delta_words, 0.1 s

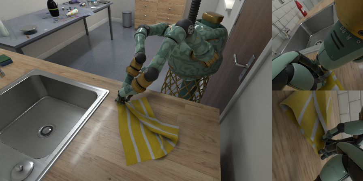R -68 517 530, -48 87 14, -19 5 -98, 81, tips 13 -10 103, 18 90 104, 2 87 106. L -42 501 467, -4 99 16, 98 0 21, 0, tips 13 -34 103, 18 -46 104, 4 -48 104. Camera 1441, 1 68 73, 100 -2 0

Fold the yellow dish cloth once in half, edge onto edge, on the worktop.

R right 1 down 2 tipaway 1t500500500i502497501m501502499 L left 2 down 2 away 1 tipaway 0 close 1t501492497i500505498m500502499
